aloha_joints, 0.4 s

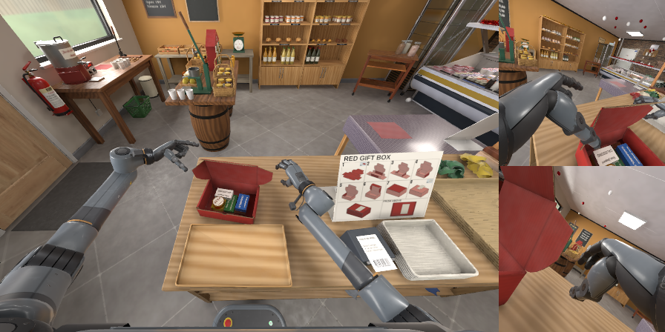R joints 3 27 -26 94 -11 -4 41, 627 -145 956, 62 32 -72, 68 23 69, 49, tips 16 13 124, 26 79 125, 6 80 124, -16 80 121. L joints 24 44 -15 61 -57 58 149, 638 244 1054, -4 -83 -55, -95 20 -23, 71, tips 17 13 122, 29 -105 124, 6 -44 75, -13 -40 66. Torso joints 765. Base. Head 0 46. Camera 130 0 1522, 70 0 -72, 0 -100 0
[0.412, 0.776, -0.265, 1.073, -1.001, 1.009, 2.598, 0.74, 0.017, 0.013, 0.122, 0.029, -0.105, 0.124, 0.006, -0.044, 0.075, -0.013, -0.040, 0.066, 0.045, 0.468, -0.460, 1.639, -0.198, -0.068, 0.716, 0.52, 0.016, 0.013, 0.124, 0.026, 0.079, 0.125, 0.006, 0.080, 0.124, -0.016, 0.080, 0.121, 0.765, 0.000, 0.000, 0.000, -0.001, 0.801]

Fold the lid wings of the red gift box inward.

[0.437, 0.783, -0.299, 1.081, -1.001, 1.002, 2.719, 0.74, 0.017, 0.013, 0.122, 0.029, -0.106, 0.124, 0.006, -0.044, 0.075, -0.013, -0.040, 0.066, -0.036, 0.305, -0.374, 1.615, -0.321, 0.008, 0.589, 0.51, 0.016, 0.013, 0.124, 0.027, 0.079, 0.124, 0.006, 0.079, 0.124, -0.015, 0.080, 0.121, 0.765, 0.000, 0.000, 0.000, 0.000, 0.801]
